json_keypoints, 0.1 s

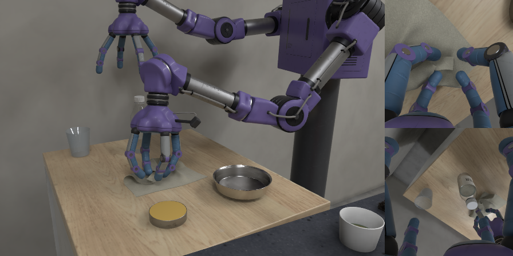R 737 0 275, 0 0 -100, -36 93 0, 195, tips 0 -110 179, 109 0 179, 0 109 179, -109 0 179. L 685 365 32, 10 21 -97, -34 92 17, 45, tips 0 33 179, 32 0 179, 0 -32 179, -33 0 179. Camera 721 1176 401, -17 -94 -29, -99 17 0
{"right": {"points": [737.3, 0.3, 394.8, 776.1, -100.2, 274.8, 698.7, 100.8, 274.8], "thumb": [0.0, -109.6, 178.9], "index": [109.4, 0.0, 179.0], "middle": [0.0, 109.4, 179.0], "ring": [-109.4, 0.0, 179.0]}, "left": {"points": [672.5, 339.3, 148.6, 673.8, 395.0, 37.5, 696.0, 335.1, 26.7], "thumb": [0.0, 32.5, 179.0], "index": [31.8, 0.0, 178.5], "middle": [-0.1, -31.8, 178.5], "ring": [-32.6, -0.2, 178.9]}}

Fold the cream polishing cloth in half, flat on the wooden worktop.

{"right": {"points": [737.3, 0.3, 394.9, 776.0, -100.2, 274.9, 698.6, 100.8, 274.9]}, "left": {"points": [673.5, 338.5, 143.6, 671.8, 393.9, 32.4, 697.1, 335.5, 21.6], "thumb": [0.0, 32.7, 179.0], "index": [32.4, 0.0, 178.7], "middle": [-0.1, -32.2, 178.7], "ring": [-32.8, -0.2, 178.8]}}
